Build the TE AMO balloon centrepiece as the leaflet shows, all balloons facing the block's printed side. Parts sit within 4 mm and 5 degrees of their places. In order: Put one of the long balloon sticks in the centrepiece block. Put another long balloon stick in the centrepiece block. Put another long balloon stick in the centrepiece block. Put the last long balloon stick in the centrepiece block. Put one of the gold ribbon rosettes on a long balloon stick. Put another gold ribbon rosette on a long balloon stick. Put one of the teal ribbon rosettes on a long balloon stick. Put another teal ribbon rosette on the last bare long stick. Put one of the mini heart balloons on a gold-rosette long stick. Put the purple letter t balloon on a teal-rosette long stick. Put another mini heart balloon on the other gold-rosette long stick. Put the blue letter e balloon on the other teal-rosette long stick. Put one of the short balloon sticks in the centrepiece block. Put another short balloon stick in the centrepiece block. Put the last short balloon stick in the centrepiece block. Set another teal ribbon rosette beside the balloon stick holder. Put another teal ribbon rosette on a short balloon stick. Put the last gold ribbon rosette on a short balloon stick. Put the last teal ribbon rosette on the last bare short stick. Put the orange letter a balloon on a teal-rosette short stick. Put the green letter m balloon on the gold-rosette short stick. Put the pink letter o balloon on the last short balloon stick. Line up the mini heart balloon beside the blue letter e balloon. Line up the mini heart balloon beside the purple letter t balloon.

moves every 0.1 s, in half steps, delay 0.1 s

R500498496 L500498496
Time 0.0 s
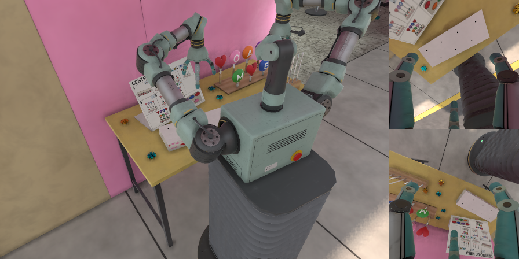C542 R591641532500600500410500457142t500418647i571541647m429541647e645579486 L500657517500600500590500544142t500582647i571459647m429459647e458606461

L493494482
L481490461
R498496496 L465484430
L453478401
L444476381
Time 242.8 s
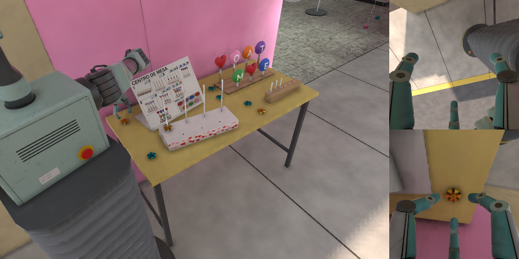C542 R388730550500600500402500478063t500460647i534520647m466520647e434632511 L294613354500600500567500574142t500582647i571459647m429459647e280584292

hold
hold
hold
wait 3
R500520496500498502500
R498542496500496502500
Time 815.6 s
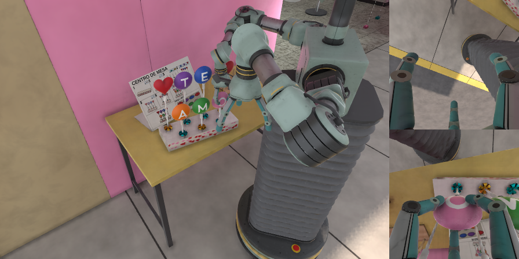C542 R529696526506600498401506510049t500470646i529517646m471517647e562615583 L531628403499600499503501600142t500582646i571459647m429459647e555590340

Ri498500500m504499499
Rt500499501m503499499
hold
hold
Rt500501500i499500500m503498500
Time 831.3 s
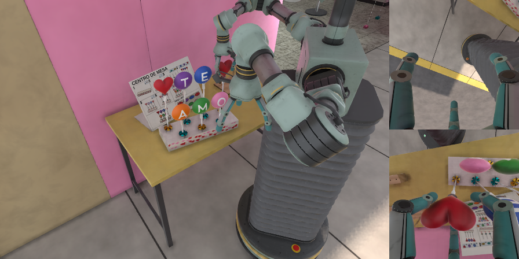C542 R532666549503600502400503507073t500456647i538522646m461522647e581597596 L531628403499600499503501600142t500582646i571459647m429459647e555590340

R512494507493502509500
R512496507495502508500
R508496505496502504500
R506498502
hold
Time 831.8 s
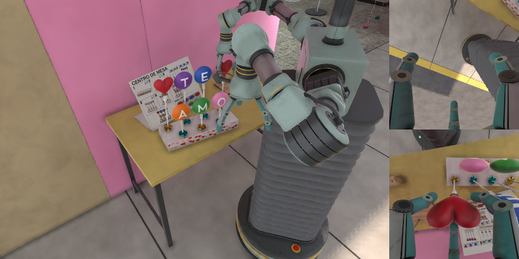C542 R534666550498600498400498509073t500456647i538522646m461522647e587599599 L532628403499600499503501600142t500582646i571459647m429459647e555590340

Rt500504500i496498500m504498500
Rt500505500m505498500
Rt500505500i496498500m505498500
Rt500505500i496497500m505497500
Rt500505500i496497500m505497500
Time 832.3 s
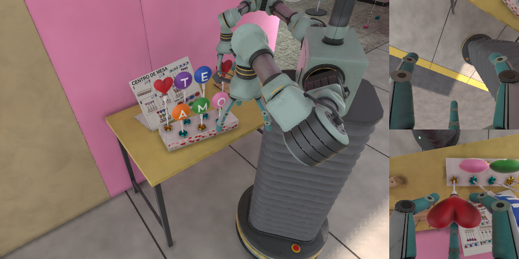C542 R534666550498600497400498509065t500460647i535520647m465520647e587599599 L531628403499600499503501600142t500582646i571459647m429459647e555590340

Rt500505500i496497500m505497500
Rt500505500i496498500m505497500
Rt500505500i496498500m505497500
Rt500502500i496498500m501499500
Rt500503499i496498499m505497498
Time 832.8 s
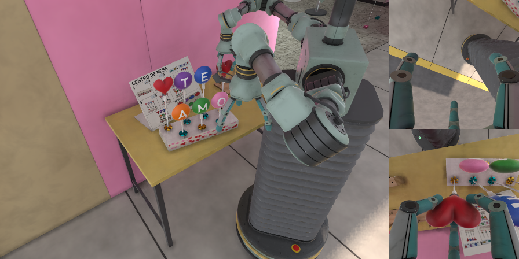C542 R534666550498600497400498509052t500466647i531517647m471517647e587599599 L531628403499600499503501600142t500582646i571459647m429459647e555590340

Rt500503499m506496498
hold
Rm505497498
hold
hold
hold
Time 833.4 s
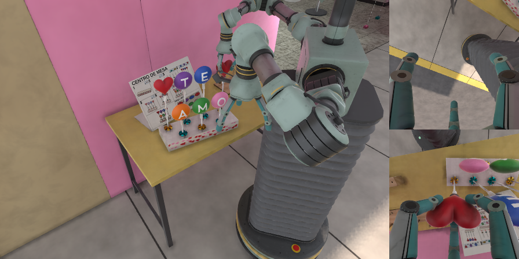C542 R534666550498600497400498509050t500467647i529516646m471517647e587599599 L531628403499600499503501600142t500582646i571459647m429459647e555590340

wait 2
R500498500
R498498498502498498500
R496498496
R496498496502498496500
R496496496502498496500
R496496498502498496500
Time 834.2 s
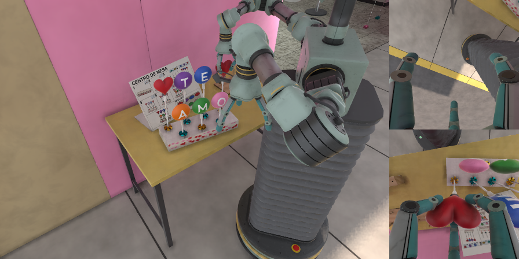C542 R533666550499600498400500508050t500467647i529516646m471517647e585599598 L531628403499600499503501600142t500582646i571459647m429459647e555590340

R496498498502498496500t500503499i496500499
R496498498504498496500
R496500496
R496498496502498498500
R498498498502498498500
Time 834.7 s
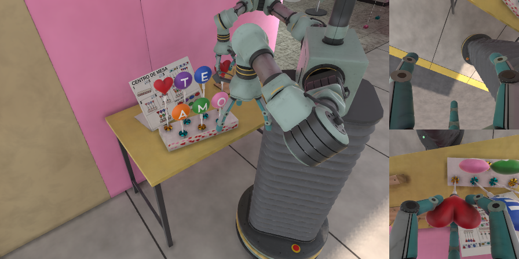C542 R532666549503600500400503507050t500467646i529517646m471517647e582598596 L531628403499600499503501600142t500582646i571459647m429459647e555590340

hold
hold
hold
R512500499500498502500
R520502497500498504500
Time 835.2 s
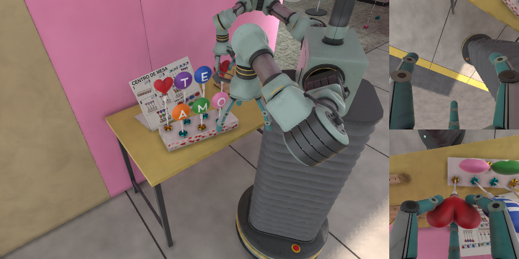C542 R531666549504600501400504506050t500467646i529517646m471517647e581597596 L531628403499600499503501600142t500582646i571459647m429459647e555590340

R526502496500498506500
R526502498500498506500
hold
hold
R506500502500500502500
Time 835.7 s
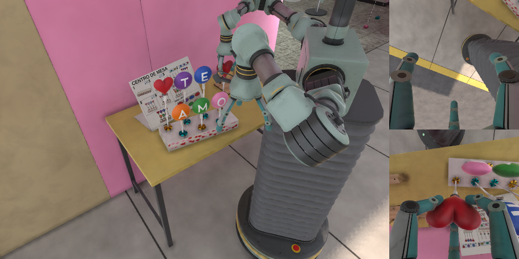C542 R535666548500600501400500504050t500468646i529517646m471517646e584598597 L532628403499600499503501600142t500582646i571459647m429459647e555590340

hold
hold
hold
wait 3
R498500500500500498500
R494500500500500496500
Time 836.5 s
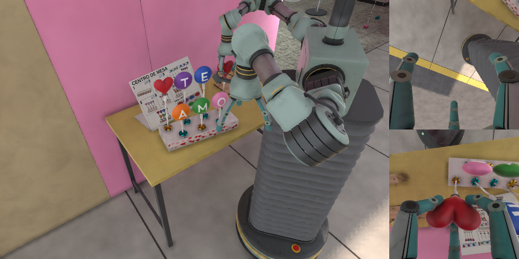C542 R535666549500600501400499504050t500468646i528517646m471517646e585598598 L531628403499600499503501600142t500582646i571459647m429459647e555590340

R492500501502500494500
R490500503502500494500
R490500503502500494500
R492500503502500494500
R492500503502500494500
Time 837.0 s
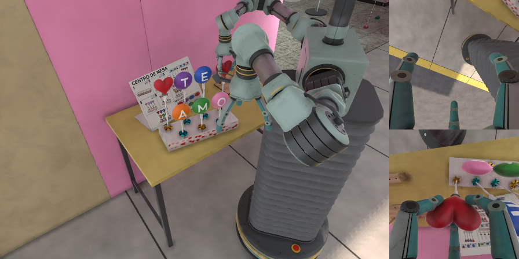C542 R534666549503600502400503504050t500468646i528517646m471517646e582597596 L531628403499600499503501600142t500582646i571459647m429459647e555590340

R494498502502498494500
R496498500
R498500500
Ri498500500m504496499
hold
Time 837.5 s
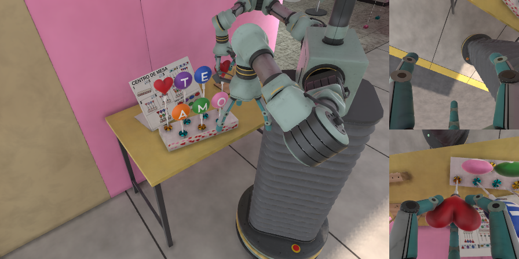C542 R532666549507600503400506504050t500468646i528517646m471517646e580597594 L531628403499600499503501600142t500582646i571459647m429459647e555590340

hold
R502500502500502500500
R500500504
R500500504502502498500
hold
hold
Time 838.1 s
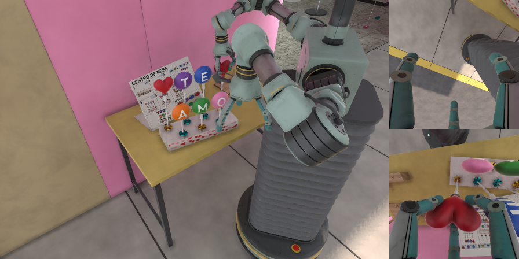C542 R532666549507600504400507504050t500468646i528517646m471517646e579597594 L531628403499600499503501600142t500582646i571459647m429459647e555590340

hold
hold
Rt500501500i499501500
Ri500501500m503497500
Rm503498500
hold
Rt500501500m502499500
Rt500501500m501499500
Rt500499500i501500500m499500500
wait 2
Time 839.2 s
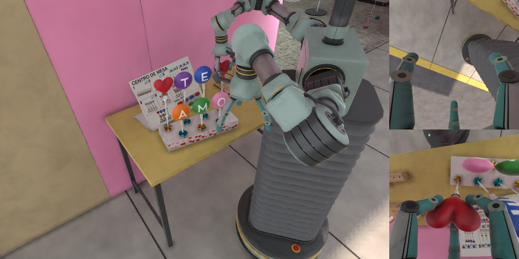C542 R532666549508600504400507505051t500467647i529517646m470517647e579596594 L531628403499600499503501600142t500582646i571459647m429459647e555590340

Rt500499500i501501500m499500500
Rt500498500i501501500m498501500
Ri501501500
Rt500498500m499501500
Ri501501500
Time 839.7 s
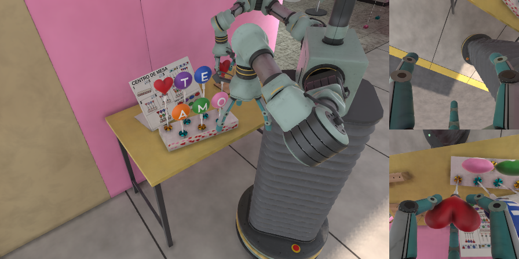C542 R532666549508600504400508505056t500464647i530518646m468518647e579596594 L531628403499600499503501600142t500582646i571459647m429459647e555590340

Rt500496500i504502500m498502500
Rt500492500i508504501m494504500
hold
Ri505503500
hold
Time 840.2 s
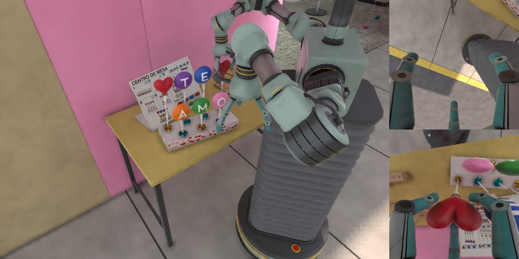C542 R532666549508600504400507505070t500457647i537521647m463522647e579596594 L531628403499600499503501600142t500582646i571459647m429459647e555590340

hold
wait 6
R502478502
R500456502
R500432502
R500416500500500502500t500504500i496498500m503498500e509458491
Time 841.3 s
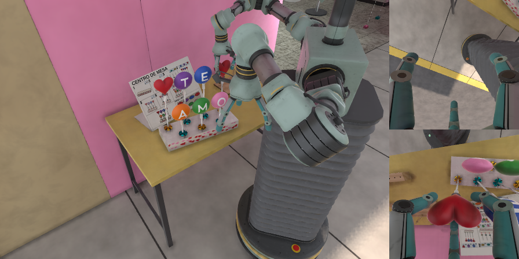C542 R531663550508600504400507505072t500456647i539522647m462522647e580593593 L531628403499600499503501600142t500582646i571459647m429459647e555590340

R491410493498502504500t500504499i495497499m505497499
R479414481496504506500t500511498i486492497m514492497
R451430463496506506500t500506500i495497500m505497500
R424446445496506506500t500511501i491495501m509494501
R403454432496504506500t500510501i492495502m508495501
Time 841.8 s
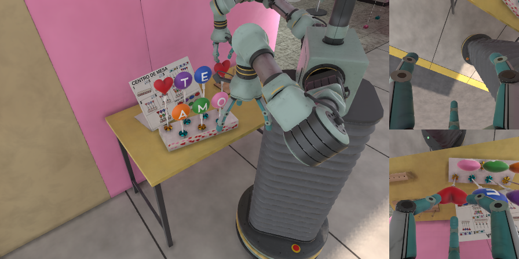C542 R528648547505600503400505506052t500464646i529517645m471517645e580586590 L532628403499600499503501600142t500582646i571459647m429459647e555590340

R395454427496504506500t500511500i491495500m510494500
R395454427496504506500t500512500i489494500m510494500
R399454428496504506500t500506498i493496497m508496497
R416458439t500502500i498499500m502499500
R435466452498502504500t500504499i495497498m506497498
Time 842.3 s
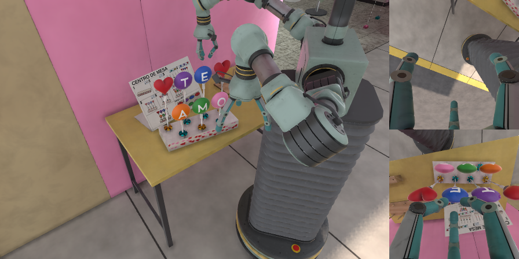C542 R506639533502600500400502509024t500480646i518510646m483510646e564581573 L531628403500600499503501600142t500582646i571459647m429459647e555589340

R460476473t500513495i485491493m515491493
R481488487t500501500i499500500m501500500
Rt500507497i491495496m509495495
Rt500494503i507504504m492505504
R504498502500500502500
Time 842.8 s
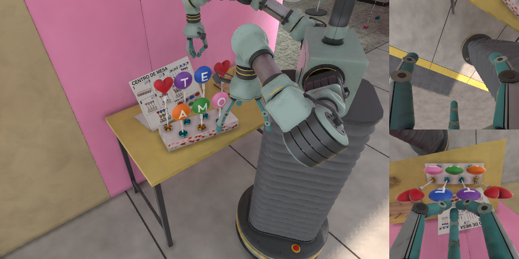C542 R497635527500600499401500510009t500486644i510506643m491505643e558580564 L531628403499600499503501600142t500582646i571459647m429459647e555589340

hold
hold
hold
Ri501500501
hold
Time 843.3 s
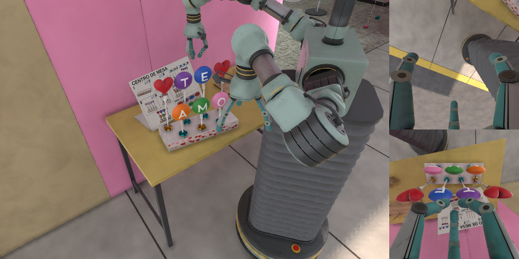C542 R497635527500600500401500510020t500482646i516509646m485509646e558580564 L531628403499600499503501600142t500582646i571459647m429459647e555590340

R504498506
hold
hold
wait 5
B503503502
B511512507
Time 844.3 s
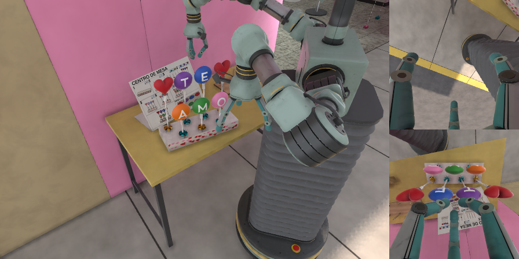C542 R497635527500600500401500510020t500482646i516509647m485509646e558580564 L531628403499600499503501600142t500582646i571459647m429459647e555589340

B522523514
B531532520
R485502485 B535537523
B533535521
B526528516
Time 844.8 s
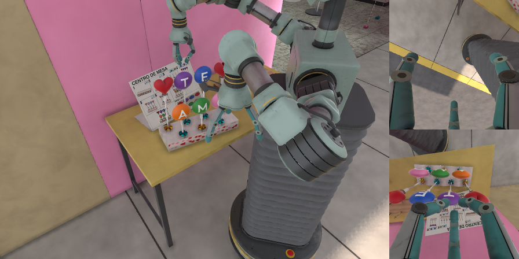C542 R475635508500600500400500504020t500482646i516509647m485509646e531580547 L517629386500600499496501600142t500582646i571459647m429459647e544590324

B515516510
hold
hold
hold
hold
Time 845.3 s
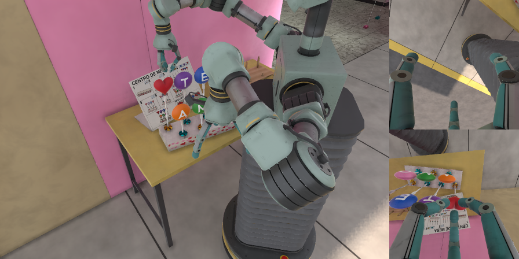C542 R469634501499600500400499501020t500482646i516509647m485509646e527579545 L514628380499600499494501600142t500582646i571459647m429459647e542589320

hold
hold
hold
hold
hold
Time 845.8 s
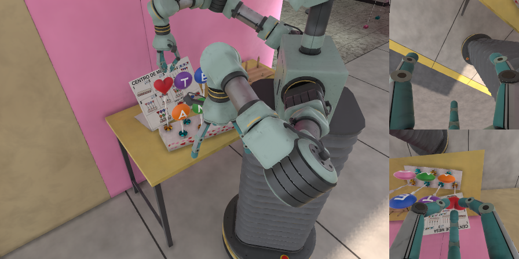C542 R467635500500600500400500501020t500482646i516509647m485509646e525580543 L512629379500600500494500600142t500582646i571459647m429459647e542590320

hold
hold
hold
hold
R489514515500502500500t500496501i504502500m496502501
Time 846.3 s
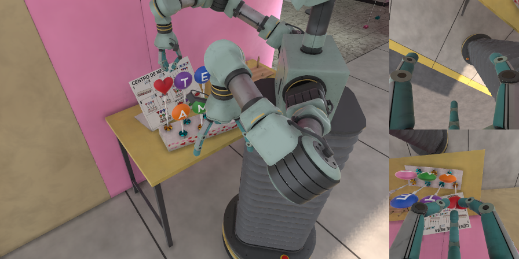C542 R469634501499600499400499502020t500482646i516509647m485509646e526580543 L514628380499600499494501600142t500582646i571459647m429459647e542590320

R478530531500506500500t500495501m495502501
R463550554500508500500t500487500i511506499m489506500
R452564567500510500500t500497500i503502500m497502500
R450564565500510500500t500492500i508505500m492505500
R457552555500510500500t500487500i512508500m487507500
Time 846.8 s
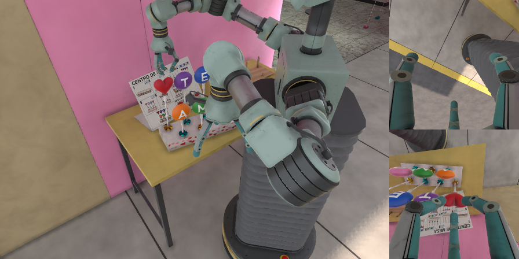C542 R462643509500600500400500506037t500473647i523513646m477513647e523588545 L513628380499600499494501600142t500582646i571459647m429459647e542589320

R474532534t500482500i515509500m484509500
hold
hold
hold
hold
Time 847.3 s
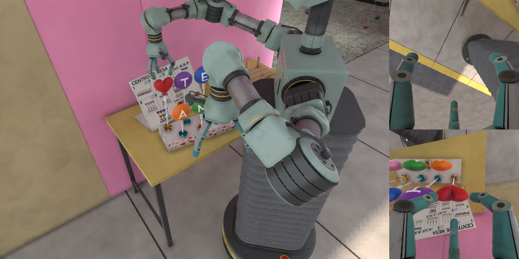C542 R457649515500600500400500510071t500456647i537522647m462522647e521591545 L513628380500600499494501600142t500582646i571459647m429459647e542590320

hold
hold
hold
hold
hold
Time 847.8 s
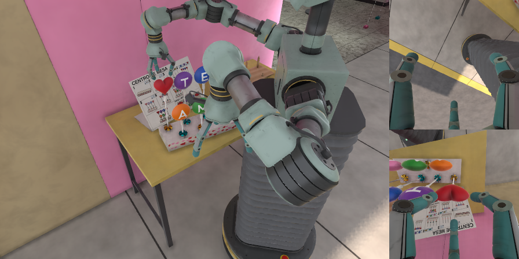C542 R457649515500600500400500510073t500455647i538522647m461522647e521591545 L513628380500600499494501600142t500582646i571459647m429459647e542590320

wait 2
R510514499502500504500t500498500i502501500m498501500
R516532497505502508500t500497500i504502500m497502500
R518546497505502508500
R516550499503502508500
R512550501
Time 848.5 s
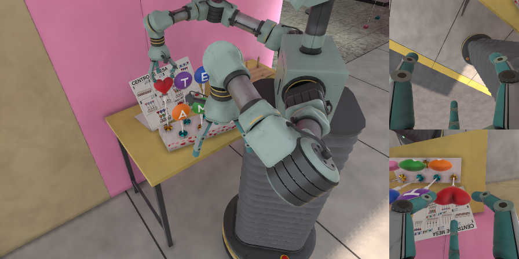C542 R458653514497600502401497510078t500453647i541524647m459523647e522593548 L513628380500600499494501600142t500582646i571459647m429459647e542590320

R508550501
R506548502500500502500
R504544502
R504532502
hold
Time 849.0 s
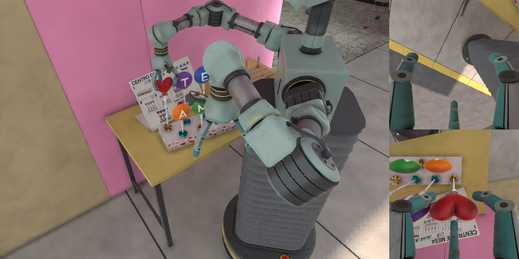C542 R459663514495600502401495511079t500452647i542524647m459524647e522598551 L513628380500600499494501600142t500582646i571459647m429459647e542590320

hold
Rt500504500i496498500m504498500
Rt500505500
Rt500505500i496498500m504498500
Rt500505500i496497500m504497500
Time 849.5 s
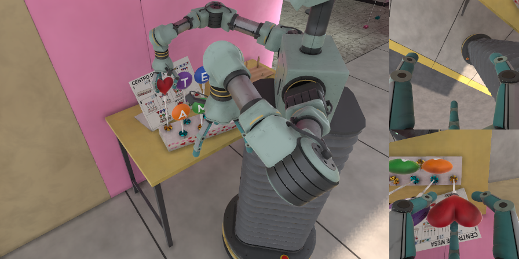C542 R459665514495600502401495510073t500456647i539522647m461522647e522600551 L513628380499600499494501600142t500582646i571459647m429459647e542590320

Rt500505500i496497500m504497500
Rt500505500i496497500m504497500
Rt500506500i496498500m505498500
Rt500506500i495498500m505498500
Rt500506500i495498500m505498500
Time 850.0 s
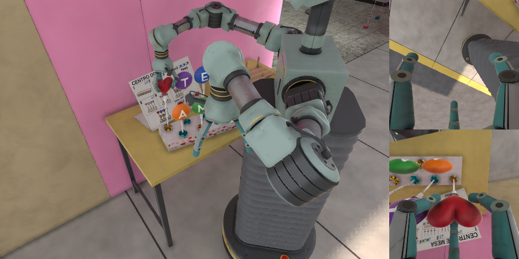C542 R459666514495600502401495511061t500463647i534519647m466519647e522600551 L513628380500600499494501600142t500582646i571459647m429459647e542590320

Rt500506500i496498500m504497500
Rt500506500i496497500m504497500
Rt500503500i496497500m501499500
Rt500500499i495497500
Rt500504499i497499499m504497499
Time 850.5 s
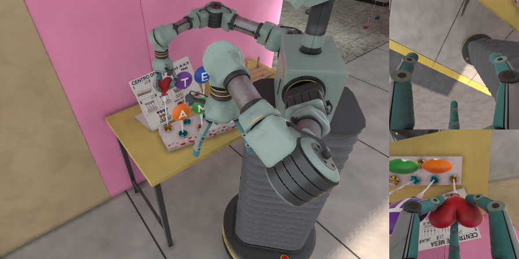C542 R459665514495600502401495511049t500470647i529516647m470517647e522600551 L513628380500600499494501600142t500582646i571459647m429459647e542590320

Rt500505498i497499499m507496498
hold
Rt500504499m506496498
hold
Ri496499499
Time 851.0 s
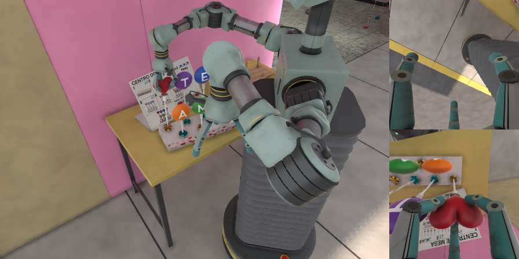C542 R459665514495600502401495510047t500471646i528516647m471518647e522600551 L513628380500600499494501600142t500582646i571459647m429459647e542590320

hold
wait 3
R508498501502502500500
R512500503
R512500503502502498500
hold
